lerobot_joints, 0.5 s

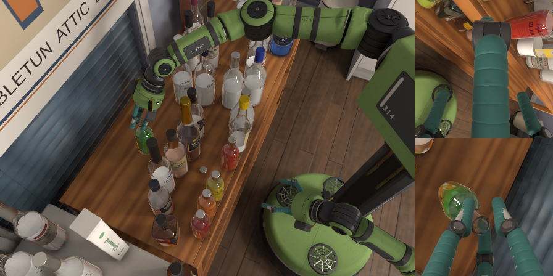R joints 85 42 -106 46 -68 44 -111, 697 -366 222, 50 17 -85, 81 27 53, 24. L joints 2 27 -43 122 -151 58 -100, 369 -21 124, 37 -63 -69, 34 -60 73, 100. Torso joints 798. Camera 682 211 1071, -17 -46 -87, -94 35 0
{"right_j1.pos": 85.4, "right_j2.pos": 41.6, "right_j3.pos": -105.7, "right_j4.pos": 46.1, "right_j5.pos": -67.6, "right_j6.pos": 44.0, "right_j7.pos": -111.4, "right_grip.pos": 23, "left_j1.pos": 2.5, "left_j2.pos": 26.9, "left_j3.pos": -42.9, "left_j4.pos": 122.4, "left_j5.pos": -150.7, "left_j6.pos": 58.0, "left_j7.pos": -100.2, "left_grip.pos": 98, "t1.pos": 797.6}

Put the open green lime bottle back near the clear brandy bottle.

{"right_j1.pos": 76.3, "right_j2.pos": 34.8, "right_j3.pos": -100.7, "right_j4.pos": 31.9, "right_j5.pos": -63.1, "right_j6.pos": 42.3, "right_j7.pos": -121.9, "right_grip.pos": 0, "left_j1.pos": 2.3, "left_j2.pos": 27.0, "left_j3.pos": -42.9, "left_j4.pos": 122.5, "left_j5.pos": -150.7, "left_j6.pos": 57.8, "left_j7.pos": -100.3, "left_grip.pos": 98, "t1.pos": 797.7}
